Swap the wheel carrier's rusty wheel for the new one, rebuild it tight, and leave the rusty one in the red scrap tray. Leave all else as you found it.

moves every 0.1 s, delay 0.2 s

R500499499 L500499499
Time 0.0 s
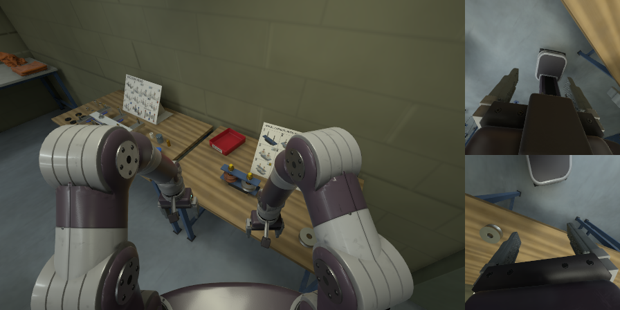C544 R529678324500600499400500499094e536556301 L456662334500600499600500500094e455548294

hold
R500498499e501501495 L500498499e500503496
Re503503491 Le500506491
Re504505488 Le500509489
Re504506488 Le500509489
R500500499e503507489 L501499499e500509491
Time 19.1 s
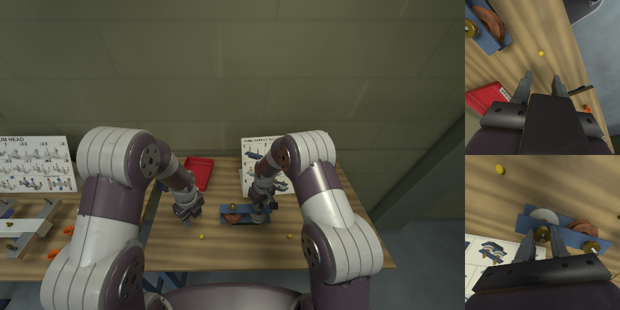C544 R530681355500600499424500435031e537567315 L465671334500600500434500425042e460553299

R500499500501445499500
R500500500501445499500
R500500500501445500500
R500500500501445500500
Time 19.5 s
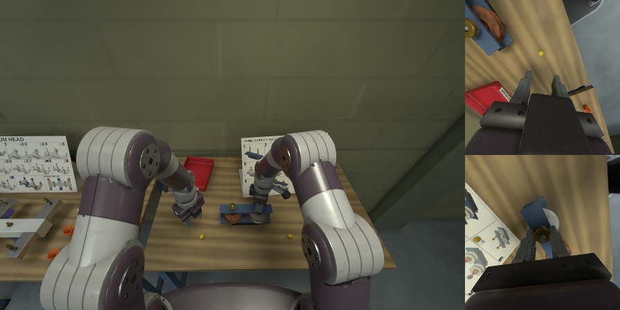C544 R530681355500600499494499400031e537567315 L465671334500600500434500425042e460553299

R500500500501445500500
R500500500501445500500
R500500500501445500500
R500500500501445500500
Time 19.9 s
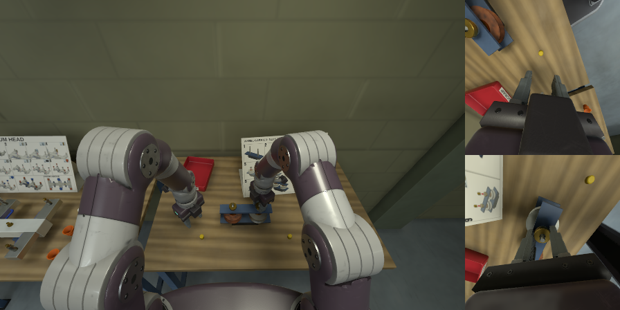C544 R530681355500600499568499427031e537567315 L465671334500600500434500424042e460553299

R500500500501449500512
R500500500501468500500
R500500499500487500500
hold
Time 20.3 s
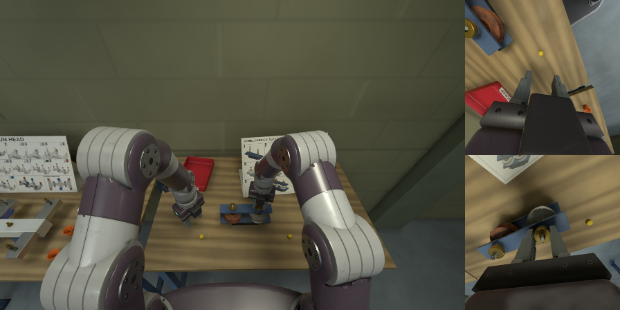C544 R530681355500600500600500492043e537567315 L465671334500600500434500424042e460553299

hold
hold
R500499499500504500500
R500499499500524500500
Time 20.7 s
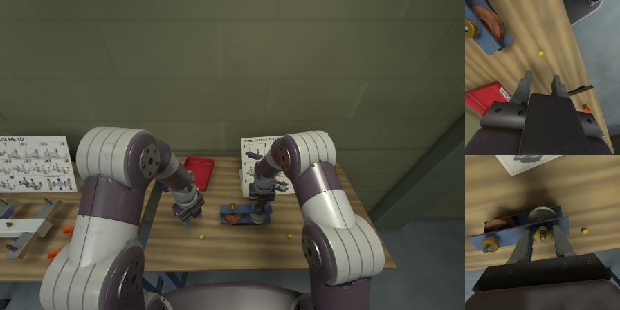C544 R530681355500600500600500497043e537567315 L465671334500600500434500424042e460553299

R500499499500545500500
R500499499501555500500
R500499499501556500500
R500499499500557501500
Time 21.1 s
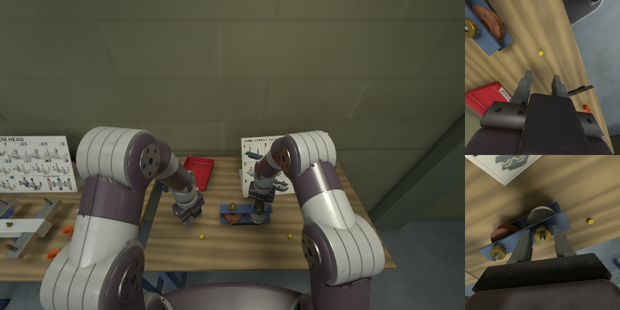C544 R530681355500600500590500456043e537567315 L465671334500600500434500424042e460553299

R500499499500557501500
R500500499500557500500e499499504 Le500500500
R500500499500557500500
R500499499500557500500
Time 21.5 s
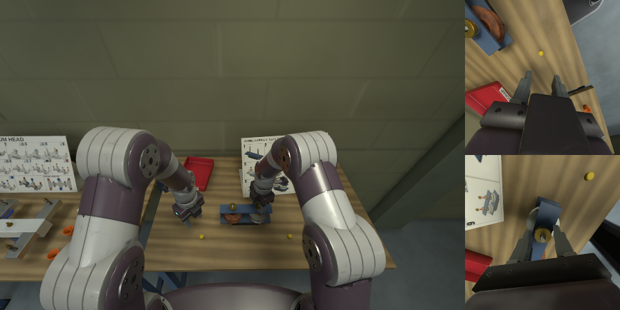C544 R530681355500600500528500404043e537567315 L465671334500600500434500424042e460553299

R501499499500557501500
R500499499500557501500
R500499499500557501500
R500499499500557500500
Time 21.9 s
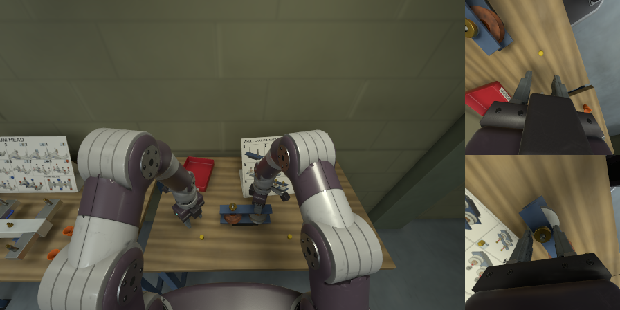C544 R530682355500600500447500415043e537567315 L465672334500600500434500424042e460554299

R500499499500557500500
R500500499500557501500
R500500499500557501500
R500499499500557501500
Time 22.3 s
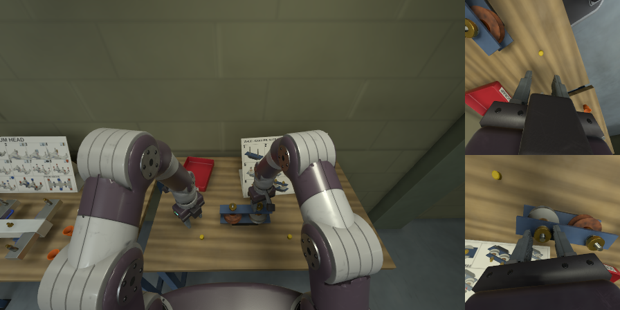C544 R530682355500600500402501482043e537567315 L465672334500600500434500424042e460554299

R500499499500557500500
R500499499500557500500
R500499499500557501500
R500499499500557501500
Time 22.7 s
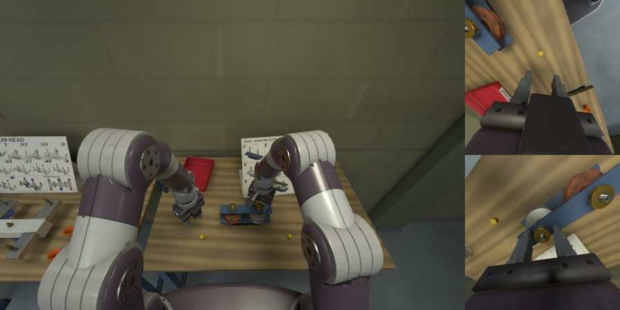C544 R530682355501600500421500561043e537568315 L465672334500600500434500424042e460554299

R500499499500557500500
R500499499500557500500
R500499499500557500500
R500499499500557501500
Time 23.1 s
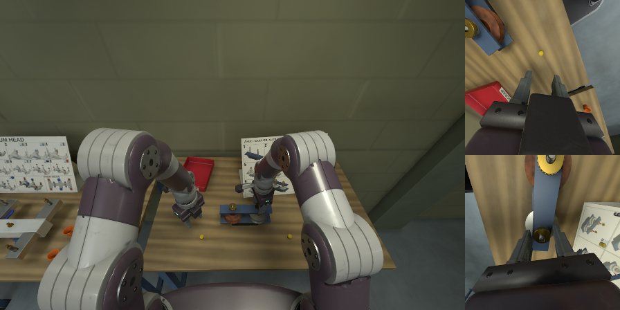C544 R530682355500600500492500600043e537568315 L465672334500600500434500424042e460554299

R500499499501557500500
R501499499500557500500
R500499499500553500500
R500499499500534500500
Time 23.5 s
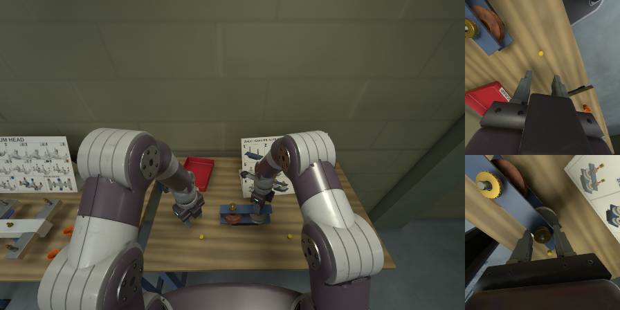C544 R530682355500600500568500573043e537568315 L465672334500600500434500424042e460554299

hold
hold
hold
hold
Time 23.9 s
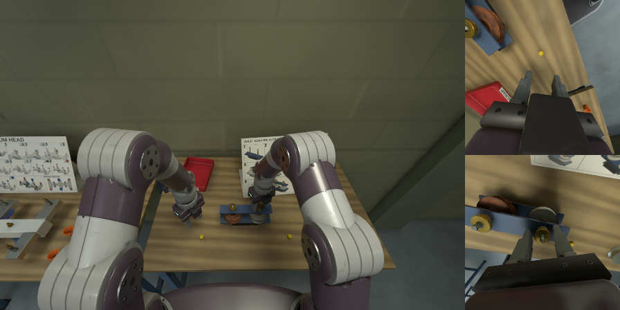C544 R530682355500600500592500540043e537568315 L465672334500600500434500424042e460554299

hold
L501499498
hold
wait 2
R500499499500500500460
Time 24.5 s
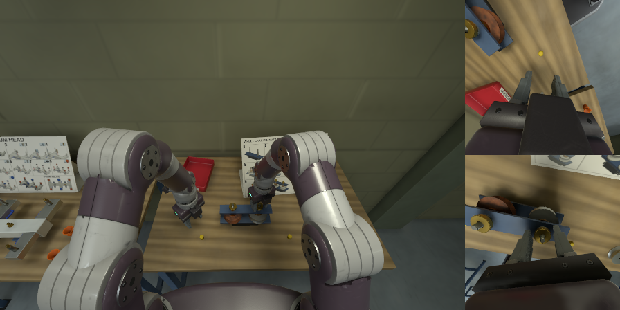C544 R530682355500600500592500540043e537568315 L465672334500600500434500425042e460554299

R500499499500500500460
R500500499501500500460
R500500499501500500490
R500500499500488500490
R500500499500466500490
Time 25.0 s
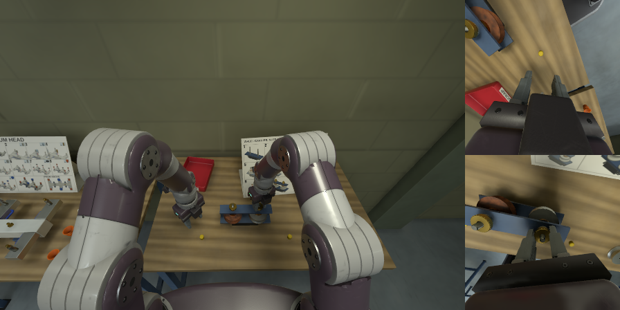C544 R530682355500600500592500540029e537568315 L465672334500600500434500424042e460554299

R500499499500449500500
R500499499500443500500
R501499499500443500500
R501499499500443500500
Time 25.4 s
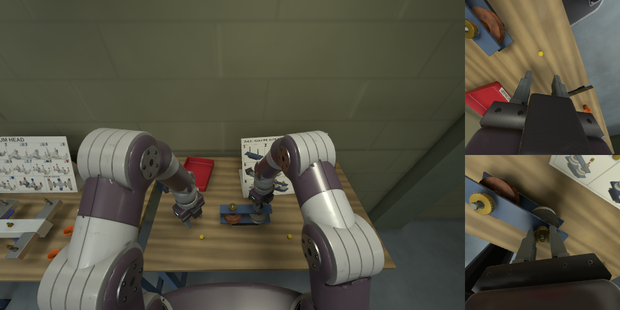C544 R530682355500600500559500581029e537568315 L465672334500600500434500424042e460554299

R501499499500443499500
R501499499500443499500
R501499499501443499500
R501499500501442499500
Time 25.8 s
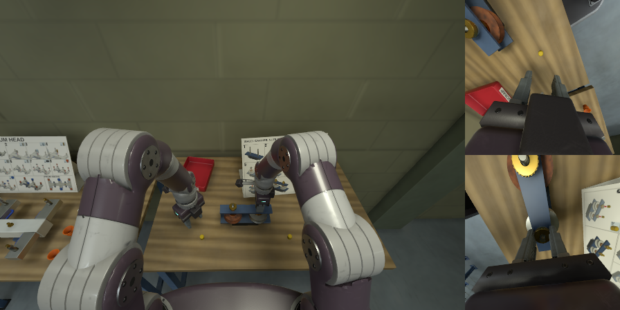C544 R530682355500600500480500598029e537568315 L465672334500600500434500424042e460554299

R501500500501442499500
R501500500501443500500
R500500500501443500500
R500500500501443499500
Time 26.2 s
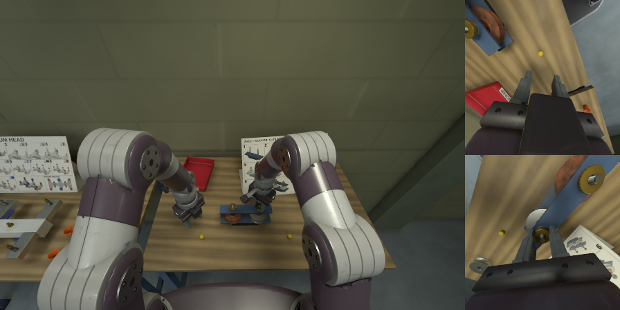C544 R530682355500600500414500551029e537568315 L465672334500600500434500424042e460554299

R500500500501443499500
R500500500501443500500
R500500500501443500500
R500500500501443500500
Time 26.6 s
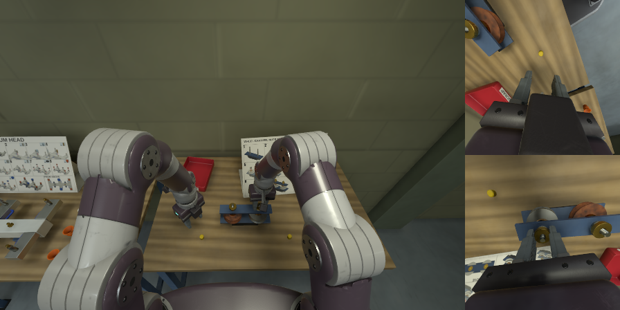C544 R530682355500600499405500470029e537568315 L465672334500600500434500424042e460554299

R500500500501443500500
R500500500501443500500
R499500500501443500500
R499500500501443500500
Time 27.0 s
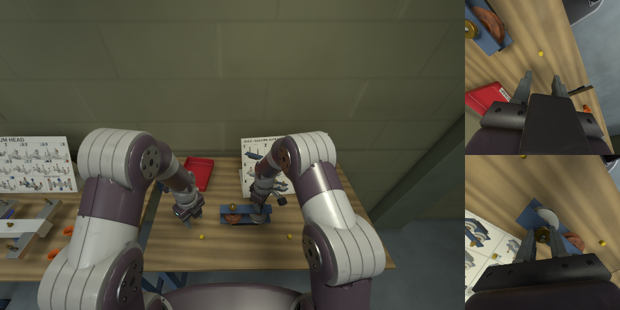C544 R530682355500600499458499409029e537568315 L465672334500600500434500424042e460554299

R499500499501442500500
R499500499501442500500
R499500499501443500500
R499500499501443500500
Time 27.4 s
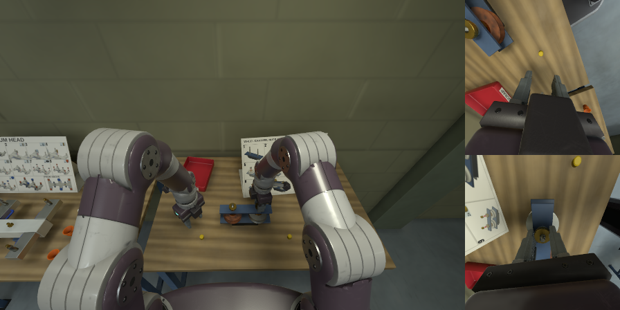C544 R530682355500600499539499408029e537568315 L465672334500600500434500424042e460554299

R500500499501443500500
R500500499501443500500
R500500499501455500514
R500500499501477500500
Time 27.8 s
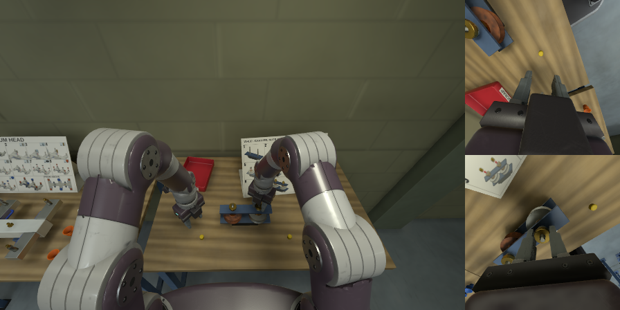C544 R530682355500600499594499467029e537568315 L465672334500600500434500424042e460554299

R500499499
hold
R500499499500513500500
R500499499500535501500
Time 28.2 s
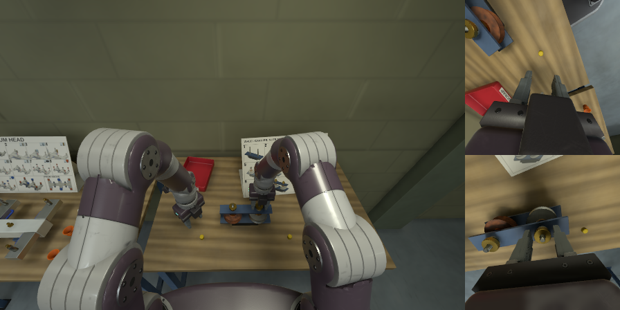C544 R530682355500600500600500497043e537568314 L465672334500600500434500424042e460554299

R500499499500551501500
R500499499500557500500
R500499499500557500500
R500499499500557500500
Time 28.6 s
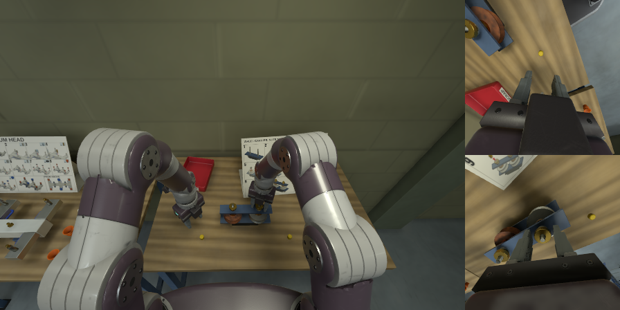C544 R530682355500600500585500447043e537568314 L465672334500600500434500424042e460554299

R500499499500557500500
R500499499500557500500
R500499499500557501500
R500499499500557501500
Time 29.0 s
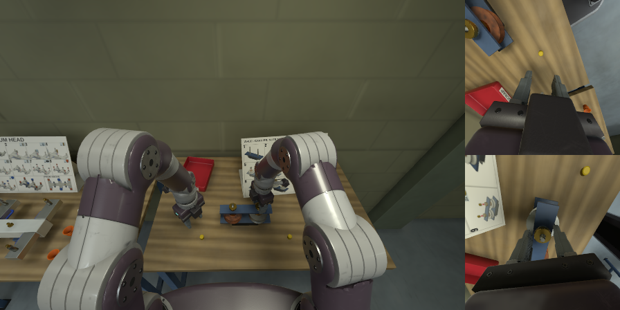C544 R530682355500600500517500402043e537568314 L465672334500600500434500424042e460554299

R500500499500557500500
R500499499500557500500
R500499499500557500500
R500499499500557501500
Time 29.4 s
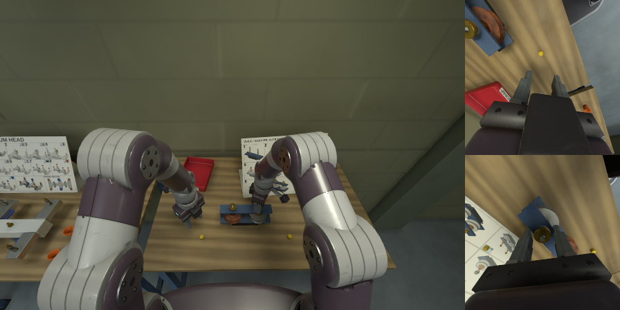C544 R530682355500600500439500421043e537568314 L465672334500600500434500424042e460554299

R500499499500557501500
R500499499500557500500
R500499499500557500500
R500499499500557501500
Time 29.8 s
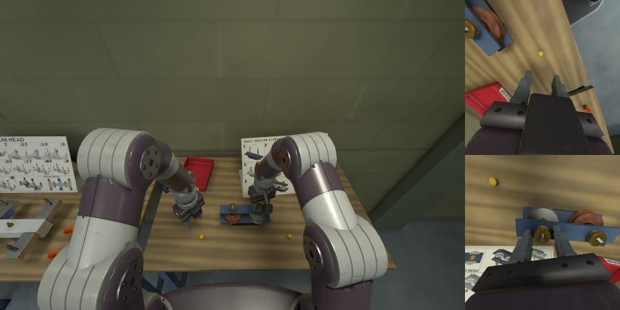C544 R530682355500600500400500493043e537568314 L465672334500600500434500424042e460554299

R500499499500557501500
R500500499500557500500
R500500499500557500500
R500499499500557500500
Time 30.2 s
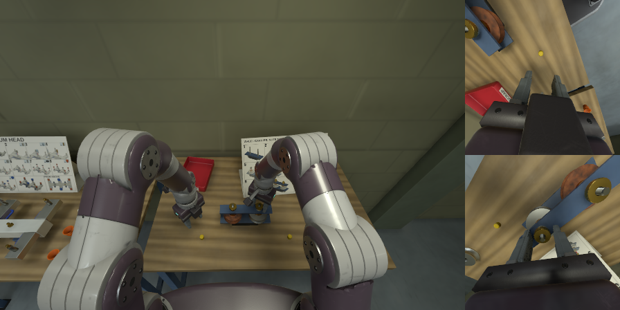C544 R530682355500600500427500569043e537568314 L465672334500600500434500424042e460554299

R500499499500557500500
R500499499501557500500
R500499499501557500500
R500499499500557501500
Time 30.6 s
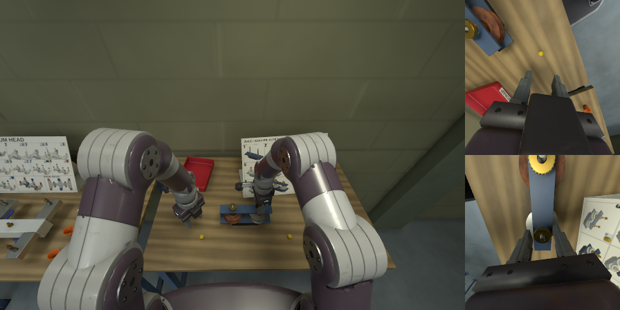C544 R530682355500600499502501600043e537568314 L465672334500600500434500424042e460554299

R500499499500557501500
R501499499500557500500
R500499499500544500500
R500499499500523500500
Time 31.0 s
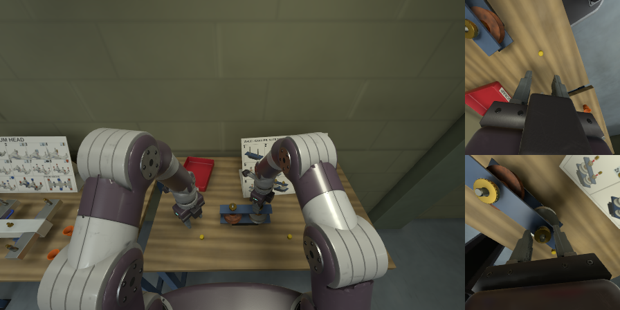C544 R530682355500600500576500565043e537568314 L465672334500600500434500424042e460554299

hold
hold
hold
hold
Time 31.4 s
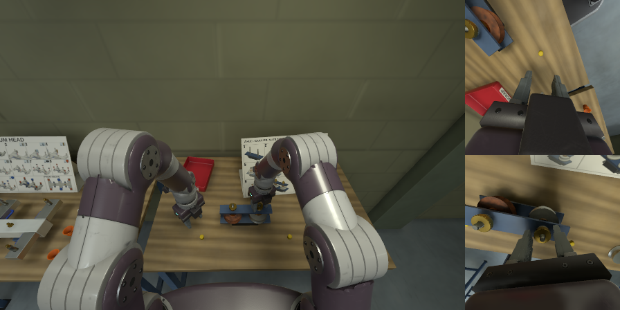C544 R530682355500600500592500539043e537568314 L465672334500600500434500424042e460554299

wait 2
R500500498
hold
R500499499
hold
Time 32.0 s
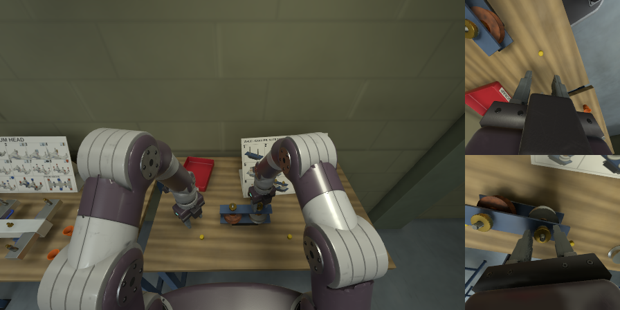C544 R530682354500600500592500540043e537568314 L465672334500600500434500424042e460554299

R500499499501500500460
R500499499501500500460
R500499499500500500460
hold
R500499499500496500500
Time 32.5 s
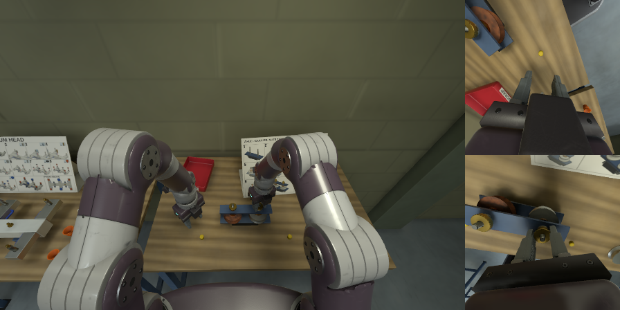C544 R530682354500600500592500540030e537568314 L465672334500600500434500424042e460554299

R500499499500477500500
R500499499500456500500
R500499499500445500500
R500499499500443499500
